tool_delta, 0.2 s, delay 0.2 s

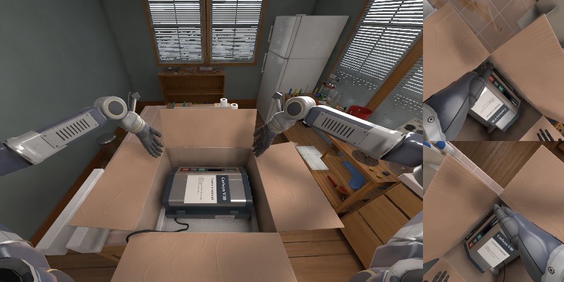R 134 391 447, -88 47 10, 48 83 29, 30, tips 56 104 74, 27 144 97, 4 154 102, -18 145 97, -39 120 89. L -170 390 446, 88 46 11, 47 -84 -27, 29, tips 55 -104 74, 27 -144 96, 4 -153 102, -18 -145 98, -40 -123 85. Base. Head 0 41. Camera 1674, 0 66 75, 100 0 0

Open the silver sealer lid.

R501499506501503506499t501500500i499499500m500500500r500500500l499502498 L502498503499502497499t500500500i500501501m500500500l500500500 B500500500 E500500
